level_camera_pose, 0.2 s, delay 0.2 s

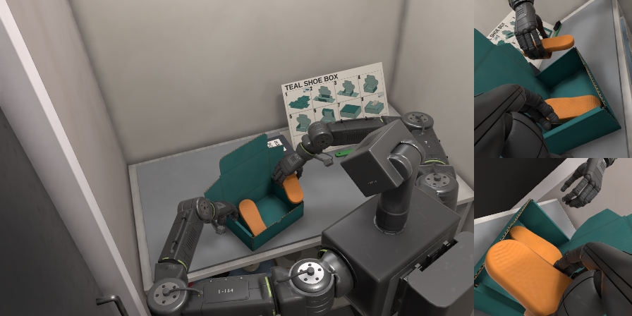R 81 1054 1042, -10 98 18, -91 -2 -42, 51, tips 13 9 105, 18 72 105, 4 72 105, -11 72 102, -24 73 91. L -120 1054 871, 5 100 7, -60 9 -80, 39, tips 12 -13 104, 17 -66 105, 3 -65 105, -10 -66 102, -23 -68 92. Base. Camera 1203, -6 67 74, 100 9 0
R520764511490598518409498458051t500500500i500500500m500500500r500500500l500500500 L470764468505600507440509420039t500500500i500500500m500500500r500500500l500500500 B500500500

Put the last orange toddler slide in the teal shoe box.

R505764508489598518410498457036t499519497i500490500m499497500r500499500l500498500 L470764468505600508440509420039l500501500
